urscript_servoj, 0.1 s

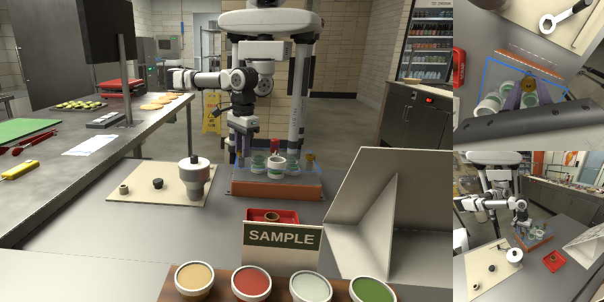R joints 48 94 -82 115 -83 95 -74, 673 78 106, 0 0 -100, -61 -79 0, 28. Torso joints 641. Base. Camera 1449 338 418, -87 -35 -36, -38 93 1
servoj([0.8312, 1.6323, -1.4337, 2.0123, -1.4554, 1.6667, -1.2967])
rq_move(189)
set_torso([0.641])
set_base([0.000, 0.000, 0.0000])

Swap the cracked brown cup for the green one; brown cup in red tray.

servoj([0.8371, 1.6611, -1.4501, 2.0117, -1.4371, 1.6392, -0.7709])
rq_move(211)
set_base([0.000, 0.000, 0.0001])
